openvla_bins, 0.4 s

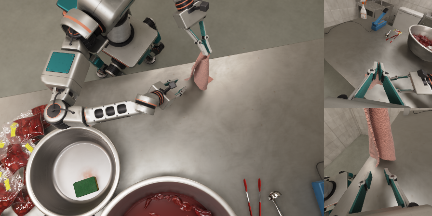R 76 -101 1180, 52 -34 78, 71 68 -18, 43. L 169 -220 1002, 47 75 47, -79 60 -16, 5. Camera 1219, 0 -25 -97

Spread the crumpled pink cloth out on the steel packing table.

151 104 135 128 127 128 6 128 128 128 128 128 128 12
